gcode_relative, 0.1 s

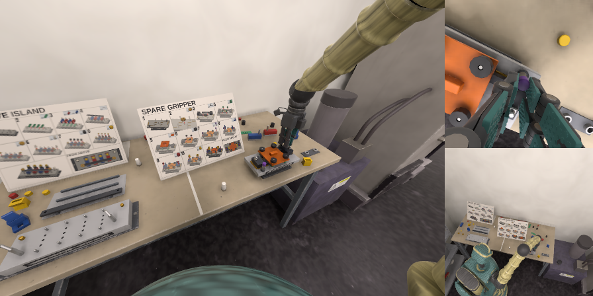R 693 -285 97, 0 0 -100, 57 -82 0, 13. Base. Camera 136 1 503, 78 1 -63, 1 -100 0

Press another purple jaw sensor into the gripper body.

G91 G1 X0.0 Y0.0 Z0.0 A0.0 B0.0 C0.0 S0.3
